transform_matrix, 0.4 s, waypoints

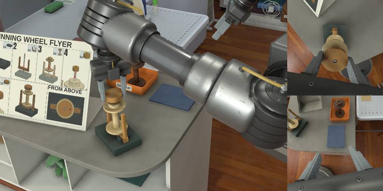R 508 -207 289, 47 28 -84, 50 -86 0, 66. L 616 171 186, 0 0 -100, -45 -89 0, 54. Camera -180 813 898, 59 -57 -58, -72 -70 -4
right matrix: 0.723 0.502 0.474 0.508 0.420 -0.865 0.276 -0.207 0.548 0.000 -0.836 0.289; gripper: 0.066
left matrix: 0.892 -0.453 -0.002 0.616 -0.453 -0.892 0.001 0.171 -0.003 0.000 -1.000 0.186; gripper: 0.054

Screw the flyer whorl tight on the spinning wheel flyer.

right matrix: 0.723 0.502 0.474 0.507 0.420 -0.865 0.276 -0.206 0.549 0.000 -0.836 0.289
left matrix: 0.268 -0.963 -0.002 0.616 -0.963 -0.268 0.003 0.172 -0.003 0.001 -1.000 0.185; gripper: 0.044
